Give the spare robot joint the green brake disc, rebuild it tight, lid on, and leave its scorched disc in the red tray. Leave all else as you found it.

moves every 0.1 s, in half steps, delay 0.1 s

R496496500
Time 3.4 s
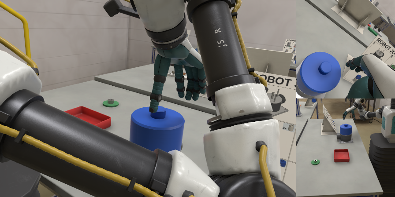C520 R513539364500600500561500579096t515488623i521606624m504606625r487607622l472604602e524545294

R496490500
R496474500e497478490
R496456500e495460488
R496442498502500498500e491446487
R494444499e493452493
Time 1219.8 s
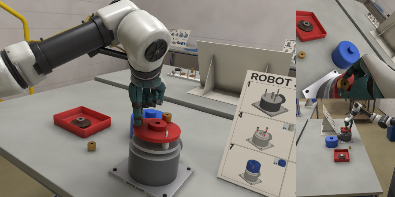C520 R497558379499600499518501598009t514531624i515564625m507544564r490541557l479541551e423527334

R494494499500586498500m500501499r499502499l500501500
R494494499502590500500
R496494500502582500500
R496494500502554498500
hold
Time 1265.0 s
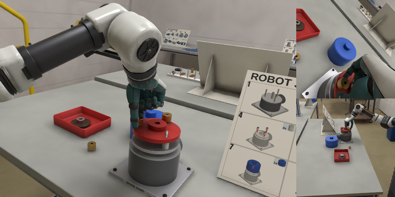C520 R497559379499600500521500598018t514524624i515570625m507544573r490540565l478540559e422528331

R496496496500452498500
R494496499500462498500
R492496501498480500500
R492494499498494500500
hold
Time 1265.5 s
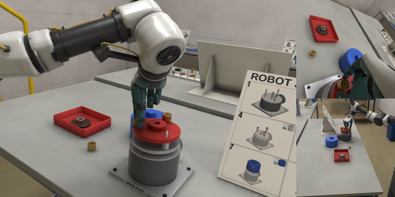C520 R497558379499600500486500599018t514524624i515570625m507544574r490540566l478540559e426519347

R494496497
hold
hold
Rt501504500i500496500
hold
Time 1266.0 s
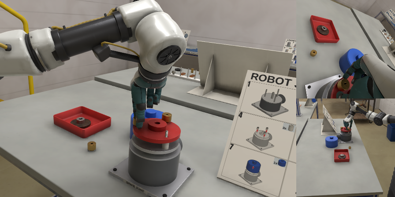C520 R497558379500600499486500599018t514524624i515570625m507544574r490540566l478540559e426519347

Ri500495500
Rt500503500i500496500
Rt500501500i500499500
Rt500503499i500495498
Rt501506499i501492498m500500497r500500497l501500497
Rt500504499i500494498
Rt500505499i501494499m500500497r500500497
Rm500500497r500500497l500500498
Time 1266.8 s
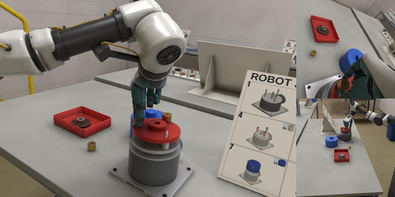C520 R497559379500600499486500599011t515529624i515565625m507544572r490540563l479540557e426519347

Ri501493499m500500497l500500498
Rt500505499i501493498m500500497r500500497l500500498
R496496498500510500500m500500497r500501497l500501498
R496496498500528498500t500506499i501492498m500500497l500501498
R496496496500542498500i501493498m500500497l500501498
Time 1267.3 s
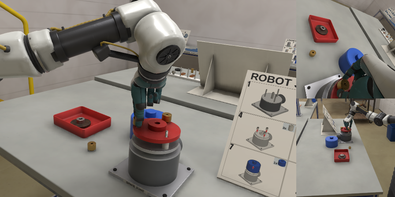C520 R497558379499600499490501600011t515529624i516564625m507544567r491540559l479540554e426519347

R494496497500546500500t500508498i501491498r499501498l500501498
R496496498500552500500t501509498i501489497m500501498
R496496498500568500500t502510497i502487496
R496496500500582500500t503511497i502486496r500501499
R496496498502590500500l500500499
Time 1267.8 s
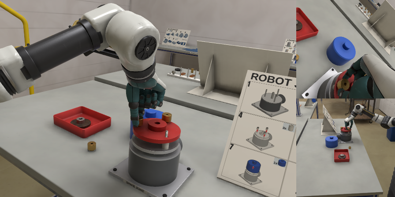C520 R497558379499600499537501593009t514531624i516564625m507545563r490542557l478542552e421529328

R496496498502590498500m500500499r500502499
R494496499502568498500t502510497
R496496500500536500500
R496496500500512500500
hold
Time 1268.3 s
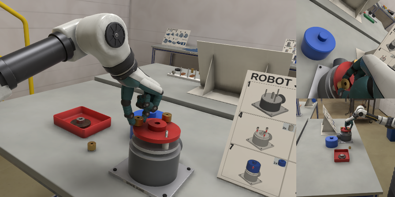C520 R498558380499600500579501561009t515531624i516564625m507545562r490543556l478542551e417532317

Rt502506498i501491497
Rt502505499i501493498
Rt500501500i500498500
Rt500499500i500501500
Rt500497500i500503500
Rt500496500i500503500
hold
Ri500502500m500500501
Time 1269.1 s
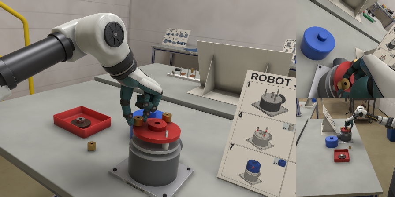C520 R497558380500600500580500560014t514528624i516568626m507545562r490543556l478542551e416532317

Rt501498501m500499505r500500503l500499501
Rm500498507r500498506l501498505
Rt501498501m500498508r500497507l501499504
R498496500500492500500t500499500m499500506r500499504l501499506
R498496500500462500500i499500500m499501504r500500502
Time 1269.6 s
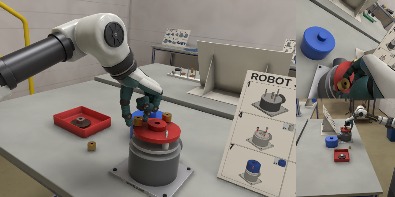C520 R497558380500600500580500561017t515524625i516570626m507543570r490541562l479540555e416532317

R498496498500432500500m500500502r500500502l500499504
R498496498500416500500m500500502r500500502l500500502
R498496500500414500500
R498496502500420500500r500499501
R496496502500434500500r500499501
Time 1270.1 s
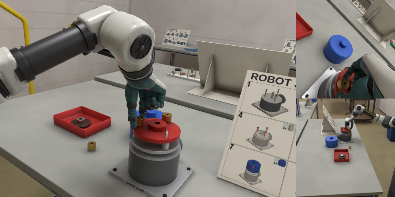C520 R497558379499600499532501595018t515524624i515570626m506543574r490541565l479539559e420530325

R494496501500446498500
R494496499500452498500r500500501
R496496496500456500500
R494496501500470500500
hold
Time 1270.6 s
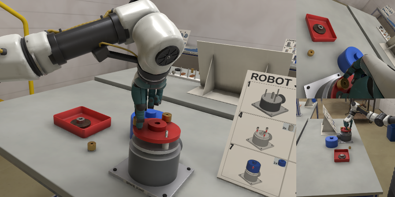C520 R497559379499600500488500599018t515524624i515570626m506543574r490540566l479539559e426521345

hold
hold
hold
hold
Rt500505500i500494500
hold
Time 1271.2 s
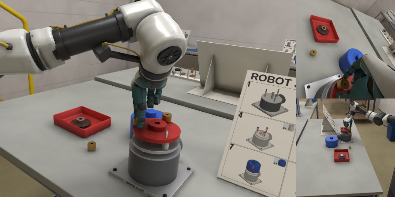C520 R497559379500600500486500599018t515524624i515570626m506543574r490540566l479539559e426518348

Rt500505500i500494500
Ri500497499
Rt500507498i501492498m500500498r500500498l500500499
Rt501512496i502488496m500500497r500500497l501500497
Ri502488496m500500497
R492494499t501513497i502487496m500500497r500500497
Rt501513497m500500497r500500497l500500498
Rm500500497l500500498
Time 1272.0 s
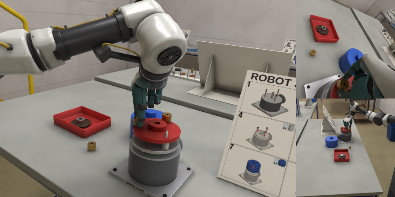C520 R497559379500600500486500599010t515529624i515563625m506543571r490540563l479539557e426518348

R494494499500508500500i502487496m500500497r500500497l500500498
R494494499500524500500t501514496i502486496m500500497l501501498
R492494499500538500500m500500497r500501497l500501498
R492494497500544500500m500500497l500501498
R494494499500546500500
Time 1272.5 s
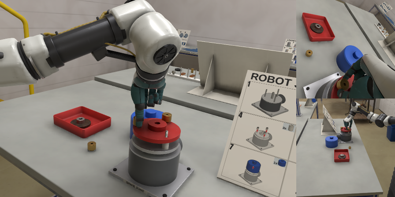C520 R497559379500600499500501600009t514529624i515563625m506543566r490540559l479540553e425524341

R496496498500558498500t504513497m500501498r500501498l500501498
R496496498500576498500
R496494498500586500500
R496496498502588500500m500501499r499501499
R498496498502580500500t504510497i502487496
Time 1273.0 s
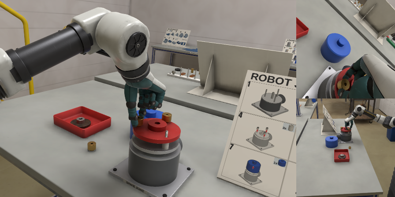C520 R497559380499600499552501585009t514531624i515564625m507544563r490542556l478541551e419530321

R496494498502550498500t504509498i502489497
Rt504508498r500501500
Rt503508498
R498496498i501490497
Rt502507498i501491497
Rt501503499i500496499
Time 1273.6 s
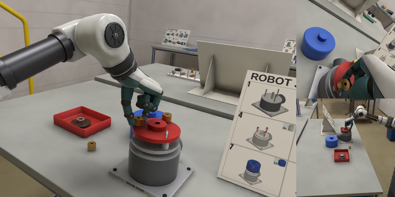C520 R498559380500600500579500561009t515531624i515564626m507545563r490543556l478541551e416532317

Rt500499500i500501500
Rt500497500i500502500
Rt500496500i500504500
Rt500494500i500505500m500499504r500499502l500499502
Rt500496500m500499506r500498506l500498505
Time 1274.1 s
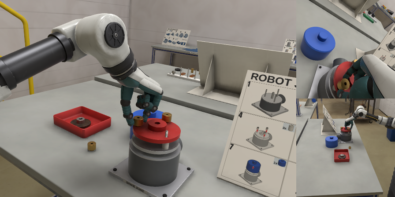C520 R498559380500600500579500561014t515527624i515568625m507545563r490543556l478541551e416532317

Ri500502500r500499504
Rm500500506r500497504l501499506
Ri500499500m500500506r500498504
Rl501499502
R496496500500476500500l500500502
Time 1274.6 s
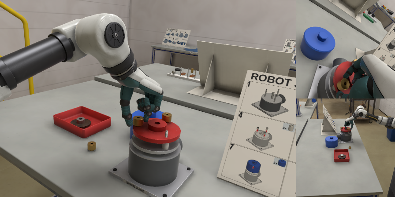C520 R498559380500600500579500561018t514524624i515571626m507544572r490539563l479539558e416532317

R496496500498442500500r500501501l500500501
R498494498500420500500r500501501
R498496498500412500500r500501501
R500496498500414500500
R496496502500428500500r500500501
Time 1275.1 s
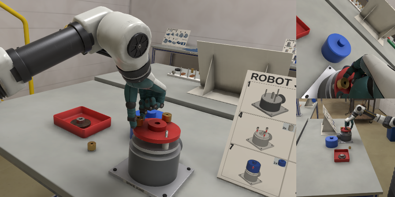C520 R497558379500600499536501593018t515524624i515570626m507544574r490540565l479539559e420530323

R494496505500444500500
R496496500500454498500
R496496498500456500500
R494494499500464500500
R492494501500480500500
